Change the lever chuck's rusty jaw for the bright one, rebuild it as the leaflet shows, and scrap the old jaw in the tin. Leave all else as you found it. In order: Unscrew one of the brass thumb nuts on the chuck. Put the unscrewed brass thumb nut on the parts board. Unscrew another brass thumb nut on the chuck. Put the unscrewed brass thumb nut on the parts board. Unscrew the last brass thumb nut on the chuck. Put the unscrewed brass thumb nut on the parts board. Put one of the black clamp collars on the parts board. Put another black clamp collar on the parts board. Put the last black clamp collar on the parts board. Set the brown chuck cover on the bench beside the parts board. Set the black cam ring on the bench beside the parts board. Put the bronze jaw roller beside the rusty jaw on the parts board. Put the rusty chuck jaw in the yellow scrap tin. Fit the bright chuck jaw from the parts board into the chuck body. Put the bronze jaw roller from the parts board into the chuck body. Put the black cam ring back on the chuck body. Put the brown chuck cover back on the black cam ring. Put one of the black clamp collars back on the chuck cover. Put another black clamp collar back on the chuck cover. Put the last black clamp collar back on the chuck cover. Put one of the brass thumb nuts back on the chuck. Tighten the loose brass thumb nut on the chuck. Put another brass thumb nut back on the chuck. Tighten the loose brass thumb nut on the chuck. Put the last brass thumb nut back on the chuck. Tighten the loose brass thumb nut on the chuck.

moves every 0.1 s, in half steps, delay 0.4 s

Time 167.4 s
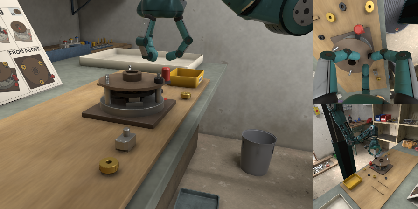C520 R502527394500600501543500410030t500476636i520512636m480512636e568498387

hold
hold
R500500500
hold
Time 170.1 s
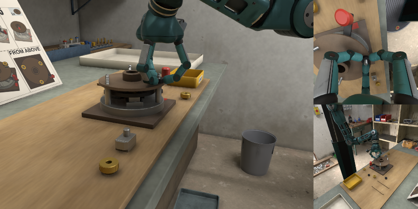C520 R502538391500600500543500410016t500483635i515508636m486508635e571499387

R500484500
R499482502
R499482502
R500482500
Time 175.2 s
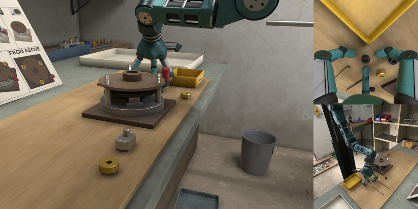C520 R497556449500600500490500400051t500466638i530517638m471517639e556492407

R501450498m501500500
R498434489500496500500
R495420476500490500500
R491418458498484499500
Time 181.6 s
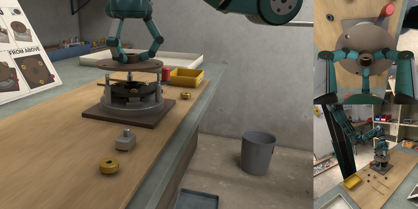C520 R484526393500600500560500420038t500472636i524514636m477513636e554492386

R443508419499480502500
R448526426499482502500
R454542435499484502500
R465562451499488502500
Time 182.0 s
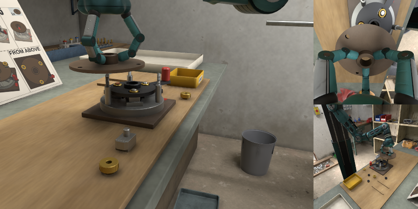C520 R472525377501600500570499429038t500472636i524514636m477513636e544486379

R472572464500492503500
R484572481500494503500
R492564491
R496552499499492502500
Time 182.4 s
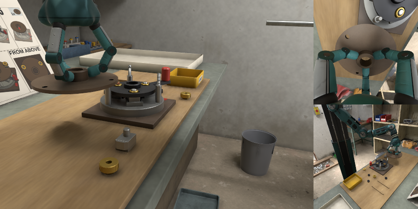C520 R462533363501600500579499438038t500472636i523514636m477513636e537478372

R496540502499488502500e481484498
R496528502499496502500e473470492
R500518500499508502500e462452484
R500504497499510502500t500510494i484492490e471458485
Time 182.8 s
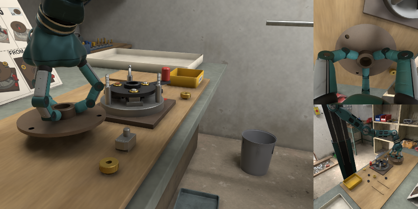C520 R458548359501600500581499441038t500472637i523514636m477513636e532472369

R503498500
hold
hold
hold
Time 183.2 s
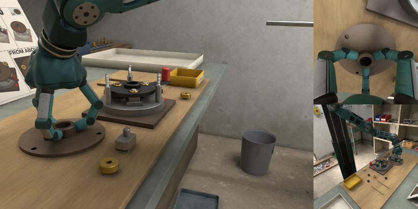C520 R458554359500600500581500442038t500472636i523514636m477513636e526464368

R502502501t500507496i487494493m513493493
R500502500t500502499i495498498m505498498
R501500498t500499500i500500501m500500501
Rt500499500i501501500m499501500
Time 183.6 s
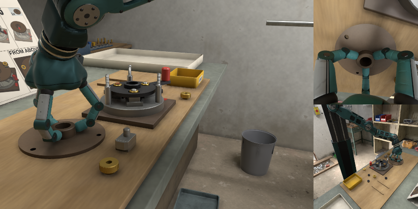C520 R458554359500600500581500441038t500472636i523514636m477513636e527465368

Rt500498500i502501500m499501500
Rt500498500i502501499m498501499
Rt500496502i504502501m495503501
hold
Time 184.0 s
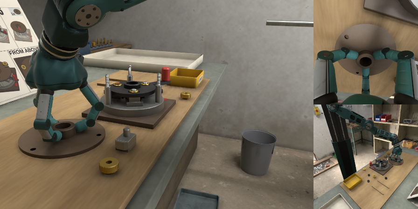C520 R458554359500600500581500441040t500471637i524514637m476514637e526463367

Rt500498501
hold
Rm500500501
R499500502
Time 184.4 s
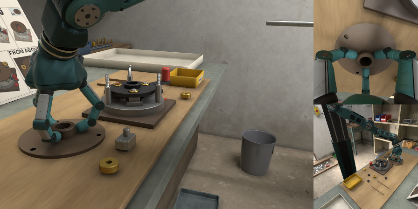C520 R458555358500600500581499441047t500467638i527516637m473516637e526463367

R497498500
R494488501502500501500e515526506
R497478500502498501500e534554511
R503470500
R503464500498500499500
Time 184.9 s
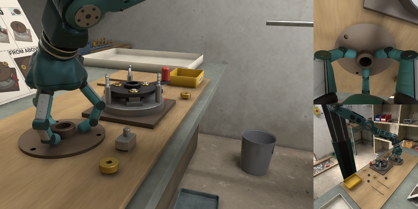C520 R458554359500600499581500441050t500466638i529517638m471517638e525462367

R502476501
hold
hold
hold
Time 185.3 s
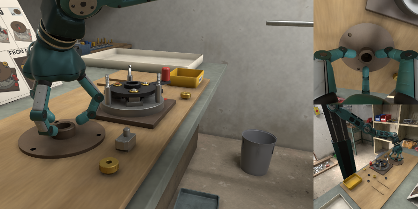C520 R458549358500600500581500442050t500466638i529517638m471517638e532472369

hold
hold
R502484501t500497505i505503508m495503507
R502468501502502501500t500489514i509505514m493504512
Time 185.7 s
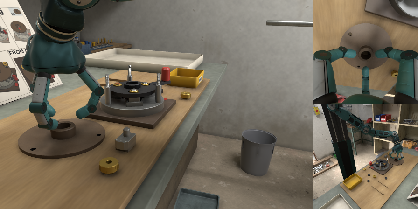C520 R458548359500600499581499441050t500466638i529517638m471517638e532472370

R505448504t500485513i512507512m487507512
R508434509500502500500t500483508i514508507m485508507
R516424522500504500500t500485502i515509503m484509503
R529426535500506497500t500484500i516509501m484509501
R541440549500508497500t500483500i515508500m485508500
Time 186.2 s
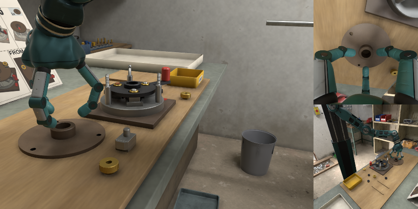C520 R458544359500600500581500441066t500459648i536521648m465520648e534475370

R550454560501510498500
R557472573501512498500
R560484580501514498500
R557496581501514498500
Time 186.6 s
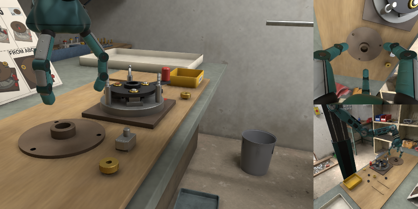C520 R462529364500600500579500438109t500438653i555531653m445532653e539481374

R553500575501514498500
R551504566500512497500
R546506555500510500500
R539508545501506498500
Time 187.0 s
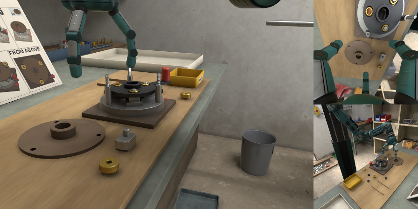C520 R473523379499600500573500432125t500429653i561535653m438536653e548489381

R529510535501506498500
R517512523
R510512513
R502508507500502500500
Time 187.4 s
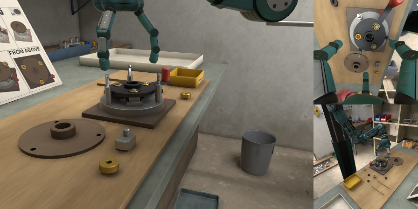C520 R483524391499600500568500426125t500429653i561536653m438536652e556494387

R500504503
hold
hold
hold
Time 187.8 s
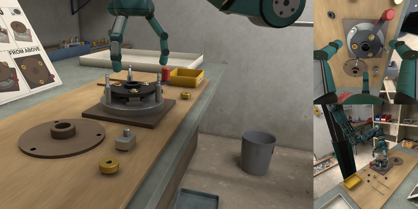C520 R487526396500600500566500425125t500429653i561536653m438536652e559495388

R499512502500502500500
R499526502
R499542502500502500500
R498550499
R500550500
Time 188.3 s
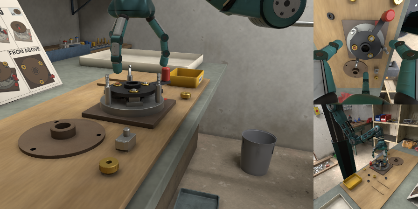C520 R487527396500600500565500424125t500429653i561536653m438536652e559495388

R500542500
R499532502
R499524502
hold
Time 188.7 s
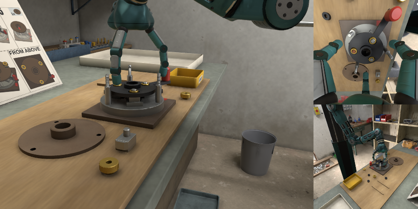C520 R487537396500600500564500423125t500429653i562536653m438536652e561496388

R502504501
hold
hold
Rt500504500i498499500m502499500
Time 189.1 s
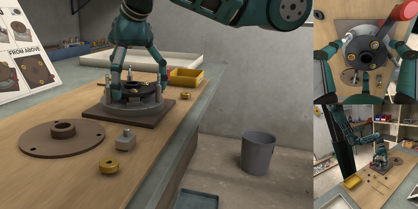C520 R486542396500600500564500423125t500429653i562536653m438536652e562497389

Rt500506500i496498500m504498500
Rm504498500
Ri496498500m504497500
Ri496498500m504497500
Rt500501500i496498500m504497500
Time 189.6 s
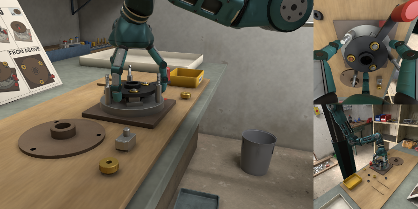C520 R487542396500600500564500423123t500431653i561535653m439535652e562497389

Rt500502500i496498500m505497500
Rt500503500i496498500m505497500
Rt500503500i499500500m500500501
Rt500503500m499500500
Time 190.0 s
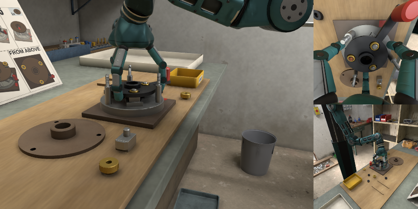C520 R487542396500600500564500423111t500435653i555532653m445532652e562497389

Rt500503500
Rt500503500
Ri494497500m506497500
Rt500512500i482490500m518489500
Rt500521498i471483496m529483497
Rt500524498i468482496m531482496
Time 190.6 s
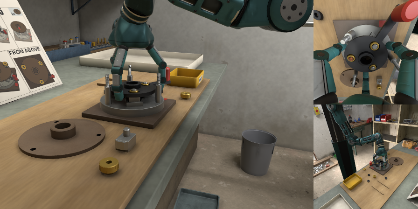C520 R487542396500600500564500423107t500439653i554531652m446531652e562497389

hold
Rt500522498
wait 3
R498494499
R498488499
R498480499
R500472500
R502468501
R502462501
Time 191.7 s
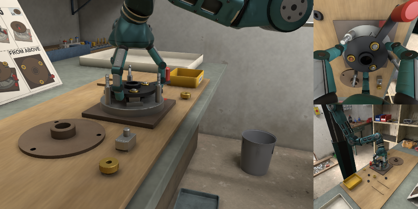C520 R487541396500600500564500423103t500441653i552530653m447531652e562497389

R500456500
R500454500
R501458498
R502460501501502498500
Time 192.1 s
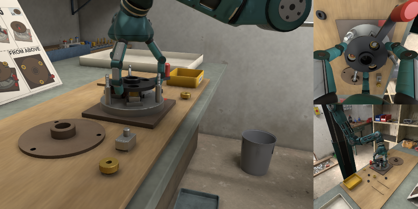C520 R487537396500600499564500423103t500441653i552530653m447531652e561496389

R498466513501504498500
R493472530501508498500
R486480552501512498500
R478486572501518498500
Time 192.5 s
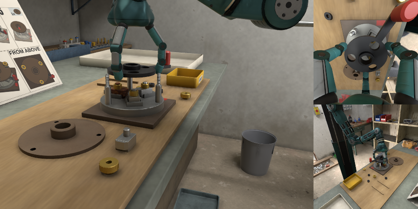C520 R486528396500600500564500423103t500441653i552530653m447531652e559495388

R474488588501522498500
R474486598500524500500
R472488604502524501500
R470494603503524500500
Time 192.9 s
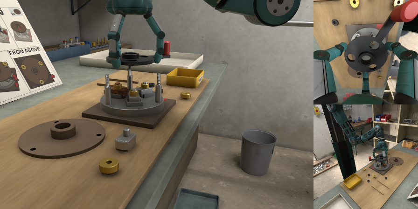C520 R484525404500600500559500419103t500441653i552530653m447531652e554493391

R471506601503526500500
R474516598502526501500i469483495m531482496
R474530593502524501500
R476542585502520501500
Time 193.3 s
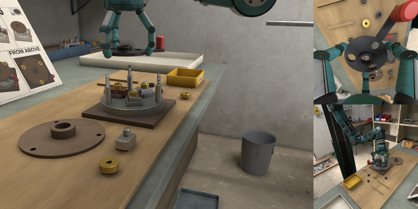C520 R478523424500600500545500410103t500441653i552530653m447531652e546488400

R481558568501516498500
R485568549501512498500i469484495
R491568528502508501500i469484495
R496562515502504501500i469484495
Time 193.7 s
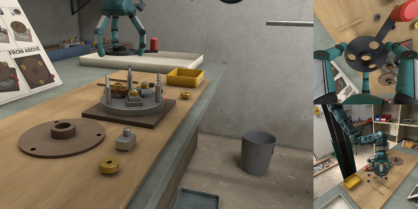C520 R472529444500600500528500404103t500441653i552530653m447531652e539481409

R499550504502502501500i469484495
R502538501i469484495
R503526500i469484495
R503516500i469484495
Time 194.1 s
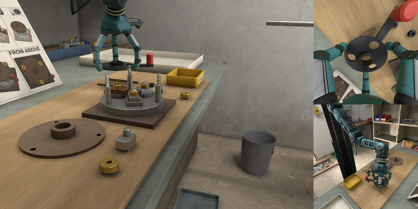C520 R470543453501600499520499402103t500441653i552530653m447531652e534474414

R501506498i469484495
Ri469484495
Ri469484495m532482496
Ri469484495m532482496
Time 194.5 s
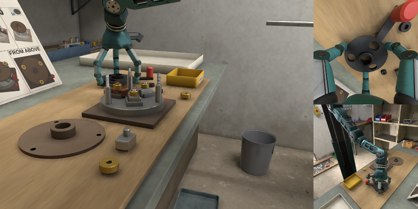C520 R470551454500600500520500402103t500441653i552530653m447531652e532472415

R501500498t500517499i476488498m524486498
Rt500506500i492496500m508495500
Rt500499500i501500500m499500500
R500500500t500499500i501501500
Rt500499500i501501500m499501500
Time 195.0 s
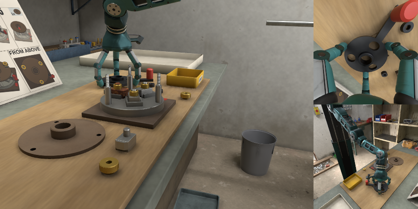C520 R470552454500600500520500402104t500441653i552530653m447531652e532471415

Rt500498500i502501500m499501500
Rt500493500i505503500m495503500
Rt500491500i507504500m493504500
Ri505503500m495503500
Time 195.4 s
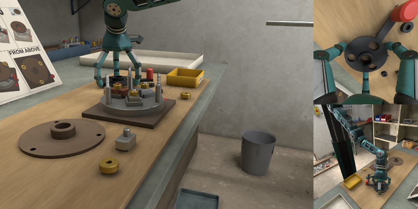C520 R470552454500600500520500402108t500439653i554531653m445532652e531470415

Rm499501500
hold
hold
hold
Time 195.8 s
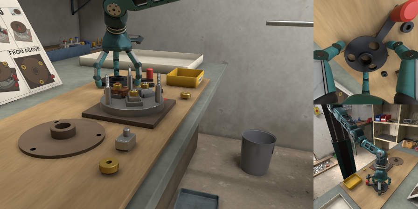C520 R470552454500600500520500402122t500431653i560534653m439535653e531471415

hold
R500496500
R500490500
R500482500
R501476498
R500472500
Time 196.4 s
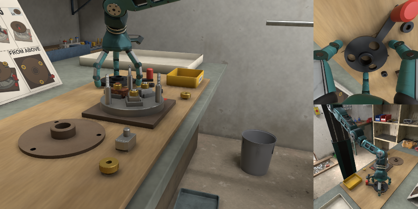C520 R470552454500600500520500402124t500430653i561535653m439535653e531471415

R500482500
hold
hold
hold
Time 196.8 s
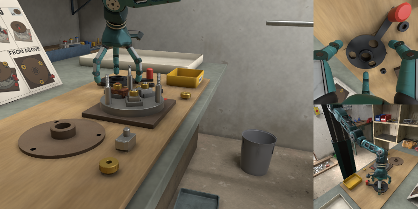C520 R470547454500600500520500402124t500430653i561535653m439535653e533473414

R498482499t500507500i496498500m505497500
R498464496t500513500i491495500m510494500
R501444488t500512500i491495500m510494500
R504434478i491495500m510494500
R505430456t500503500i490495500m510494500
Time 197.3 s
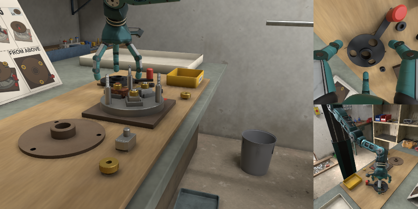C520 R470546454500600500520500402123t500430653i560535653m439535653e534474414

R507436435t500503500i490494500m510494500
R511452413t500505499i490494499m510494497
R512466401t500507499i490494494m510494492
R515482394t500508500i490494490m510494489
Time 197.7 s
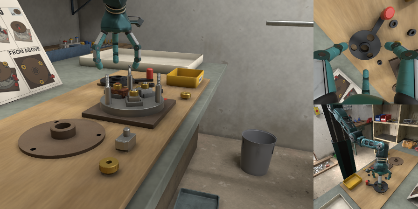C520 R470535451500600500520500402097t500443653i550529653m451528652e537478411

R515494391t500512495i490494485m511494487
R516500396t500512492i490494489m510494491
R515502401t500511489i490494494m509495496
R514506412t500512489i497498499m502499499
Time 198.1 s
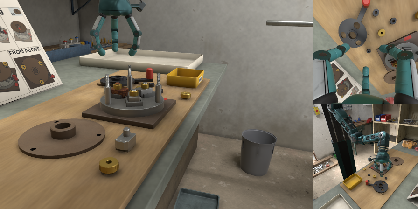C520 R473525430500600500520500402069t500450652i535520647m467519645e540483401

R511510426t500510493i496497500m503498500
R508516443t500507496i497498500
R504522458t500505499
R502522474t500497502i498499499m502499499
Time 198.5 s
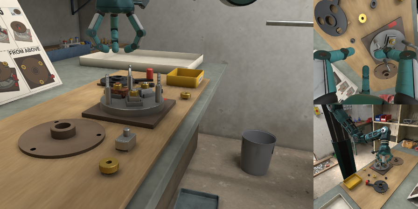C520 R476525412500600500520500402043t500464642i524514637m477513637e543486392

R501520488t500498500i493496496m508495496
R501514496t500503499i499500500m501500500
Ri501501501
hold
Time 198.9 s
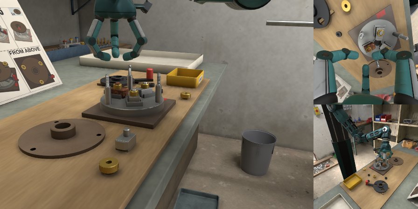C520 R477529401500600500520500402033t500474637i521512637m479512637e545487388

R500500500
hold
hold
R501510498
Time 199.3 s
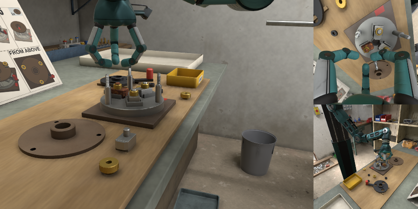C520 R477531400500600500520500402030t500476637i520512636m480511636e545487387

R502522497
R504536495
R502542497
R503542500
R502538501
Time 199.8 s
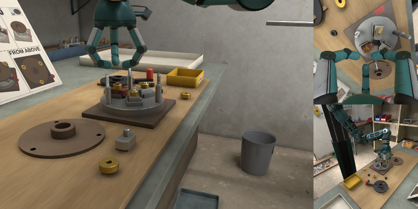C520 R477533399500600500520500402030t500476637i520512636m480512636e545488387

R502530501
R500520500
R500510500
hold
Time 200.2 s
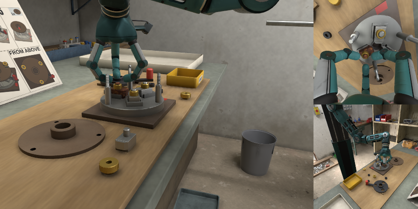C520 R478541399501600500520500402030t500476637i520512636m480512637e547489387

hold
hold
Rt500505500i496498500m504497500
hold
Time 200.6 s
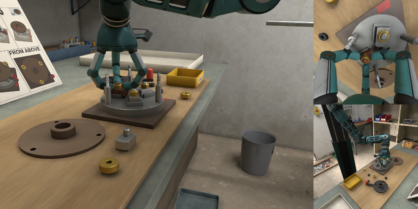C520 R478544399500600500520500402030t500476637i520512636m480512636e547489387

Rt500504500i496497500m504497500
Rt500504500i496497500m505497500
Ri496497500
Rt500504500i496497500m505497500
Rt500500499i499499499m502499499
Rt500502497i496497496m505497496
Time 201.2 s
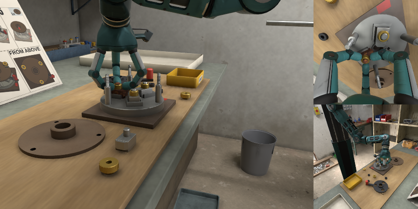C520 R478544399500600500520500402021t500481637i516509637m484509637e547489387

Rt500504496i494496495m507496494
hold
Rt500504498i495497497m505497496
R500496500
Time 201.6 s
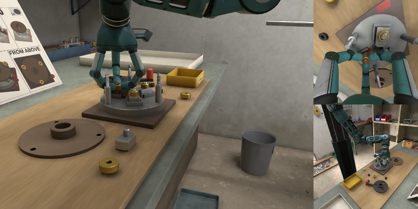C520 R478544399500600500520500402017t500482637i514508637m486508638e547489387

R500492500
R500486500
R500480500
R500472500
